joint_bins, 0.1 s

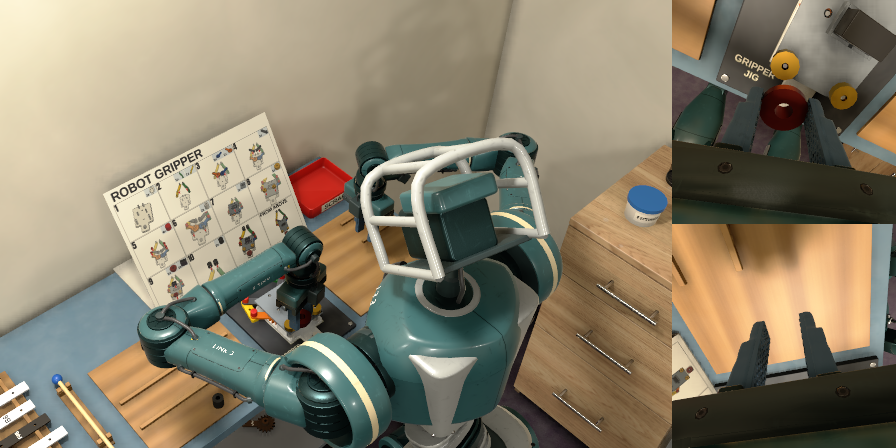R joints 81 54 -83 112 -95 92 -33, 423 -228 109, 0 0 -100, -100 0 0, 28. L joints 80 22 -88 116 -99 93 -71, 344 29 92, 0 1 -100, 27 -96 0, 37. Torso joints 383. Base. Camera -429 694 1386, 51 -49 -71, -67 -74 3

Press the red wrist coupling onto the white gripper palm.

128 128 128 128 128 128 128 65 125 126 124 126 123 125 129 64 128 128 128 128
